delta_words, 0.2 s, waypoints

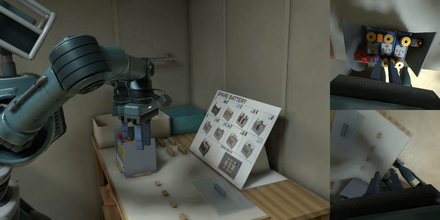R -74 289 813, -2 100 0, -43 -1 -90, 28. L -172 359 1133, 0 100 0, 23 0 -97, 19. Base. Camera 1289, -1 23 97, 100 5 0

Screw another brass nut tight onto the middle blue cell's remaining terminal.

R right 0 tipaway 0 L away 1 cw 40 open 9 B500500500
